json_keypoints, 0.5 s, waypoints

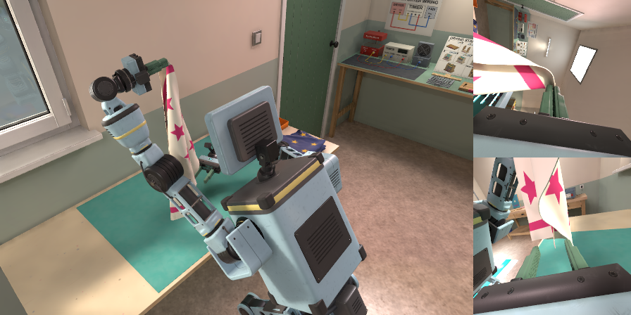R 472 55 180, -31 94 -13, 95 31 0, 49. L 458 163 733, -12 -98 14, 2 14 99, 2. Base. Camera -413 755 1091, 56 -59 -58, -74 -68 -2
{"right": {"points": [509.3, -57.7, 195.7, 439.6, 44.7, 180.3, 504.9, 66.1, 180.4]}, "left": {"points": [471.8, 280.8, 716.1, 457.7, 164.4, 743.8, 457.3, 161.3, 722.0]}, "base": [0.0, 0.0, 0.000]}

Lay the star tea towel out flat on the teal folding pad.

{"right": {"points": [493.9, -31.8, 191.5, 425.0, 71.2, 176.9, 490.5, 92.1, 177.1]}, "left": {"points": [471.7, 280.9, 716.1, 457.7, 164.7, 745.1, 457.3, 161.3, 721.0]}, "base": [0.1, 0.1, 0.000]}
